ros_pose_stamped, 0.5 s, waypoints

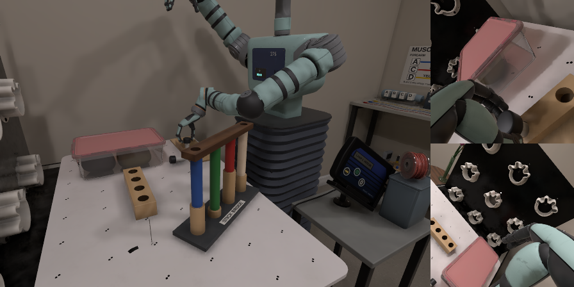R 428 -70 557, 0 0 -100, 100 0 0, 81, tips 13 -10 103, 18 89 104, 3 89 105. L 407 -130 69, 0 0 -100, -100 0 0, 36, tips 13 -15 105, 17 -64 106, 4 -62 105. Base. Camera 814 762 429, -49 -79 -36, -85 52 1
right_pose: {position: {x: 0.4279, y: -0.0696, z: 0.5568}, orientation: {x: -0.707, y: -0.707, z: 0.000, w: 0.002}}
right_gripper: {position: 0.0806}
right_thumb: {thumb_x: 0.0126, thumb_y: -0.0103, thumb_z: 0.1033}
right_index: {index_x: 0.0178, index_y: 0.0890, index_z: 0.1043}
right_middle: {middle_x: 0.0034, middle_y: 0.0895, middle_z: 0.1053}
left_pose: {position: {x: 0.4071, y: -0.1300, z: 0.0686}, orientation: {x: -0.708, y: 0.706, z: 0.001, w: 0.001}}
left_gripper: {position: 0.0355}
left_thumb: {thumb_x: 0.0126, thumb_y: -0.0150, thumb_z: 0.1046}
left_index: {index_x: 0.0174, index_y: -0.0638, index_z: 0.1057}
left_middle: {middle_x: 0.0039, middle_y: -0.0624, middle_z: 0.1051}
base: {forward: 0.0000, left: 0.0000, turn_left: 0.000}

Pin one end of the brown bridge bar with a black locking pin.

right_pose: {position: {x: 0.4278, y: -0.0699, z: 0.5569}, orientation: {x: -0.707, y: -0.707, z: 0.001, w: 0.000}}
left_pose: {position: {x: 0.4072, y: -0.1296, z: 0.0689}, orientation: {x: -0.708, y: 0.706, z: 0.001, w: 0.001}}
left_gripper: {position: 0.0116}
left_thumb: {thumb_x: 0.0136, thumb_y: -0.0251, thumb_z: 0.1034}
left_index: {index_x: 0.0175, index_y: -0.0522, index_z: 0.1043}
left_middle: {middle_x: 0.0039, middle_y: -0.0554, middle_z: 0.1049}
base: {forward: -0.0001, left: 0.0001, turn_left: -0.001}
